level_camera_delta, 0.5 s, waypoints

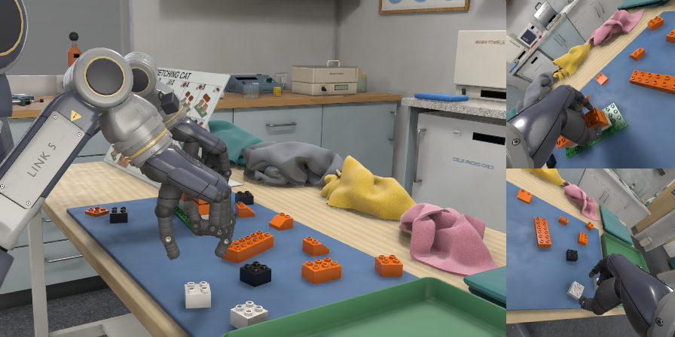R -65 254 682, 0 100 0, 99 0 16, 27, tips 15 18 124, 15 76 125, 6 44 75, -10 40 66, -22 39 60. L -81 263 997, 0 100 0, -92 0 -39, 24, tips 15 -19 125, 15 -74 126, 6 -43 73, -10 -40 65, -21 -39 58. Base. Camera 338, 0 22 98, 100 -2 0

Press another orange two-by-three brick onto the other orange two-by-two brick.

R500500500500500500501t500499500i500500500m500500500r500500499l500499500 L488474496500501500501t500500500i500500500m500500501r500500501l500500502 B500500500
